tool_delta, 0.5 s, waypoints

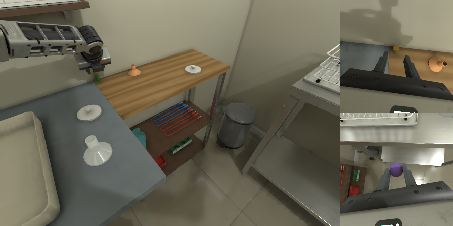R 682 273 193, 33 82 46, 81 0 -58, 34. L -310 315 604, -35 75 57, 86 1 51, 42. Base. Head 15 43. Camera 393, 0 68 73, 100 0 0

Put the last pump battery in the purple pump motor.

R500500500500500500490 L519498531499501499500 B500500500
